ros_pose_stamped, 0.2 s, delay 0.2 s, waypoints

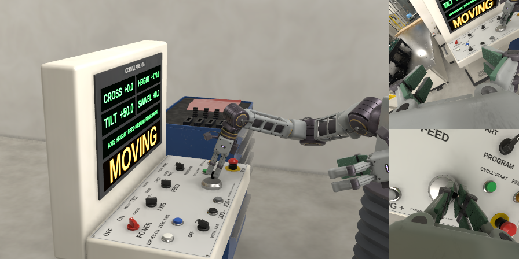R 406 -624 54, 23 -21 -95, -67 -74 0, 13. L 487 10 289, 54 -75 -39, -83 -54 -12, 112. Camera 1265 666 679, -49 -82 -29, -86 50 3
right_pose: {position: {x: 0.4061, y: -0.6243, z: 0.0543}, orientation: {x: 0.921, y: -0.357, z: 0.145, w: 0.055}}
right_gripper: {position: 0.0131}
left_pose: {position: {x: 0.4867, y: 0.0099, z: 0.2894}, orientation: {x: 0.716, y: -0.426, z: 0.507, w: 0.221}}
left_gripper: {position: 0.1120}

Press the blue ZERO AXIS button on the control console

right_pose: {position: {x: 0.4064, y: -0.6245, z: 0.0743}, orientation: {x: 0.920, y: -0.359, z: 0.148, w: 0.057}}
right_gripper: {position: 0.0302}
left_pose: {position: {x: 0.4875, y: 0.0090, z: 0.2900}, orientation: {x: 0.715, y: -0.426, z: 0.508, w: 0.221}}
